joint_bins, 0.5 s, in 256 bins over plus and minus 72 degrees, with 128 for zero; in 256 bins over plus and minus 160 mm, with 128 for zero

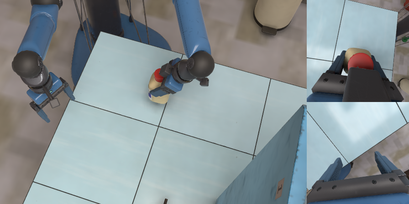R joints 25 14 102 10 -108 139, 509 -380 112, 20 8 -98, 33 -94 -1, 94. L joints -18 49 39 29 -102 -114, 579 -59 114, -38 -37 -85, -71 71 0, 67. Torso joints 760. Camera 1069 -337 1237, -36 19 -92, 46 89 1

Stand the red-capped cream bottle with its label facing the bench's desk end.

128 128 128 128 128 128 255 128 129 122 128 132 125 155 128
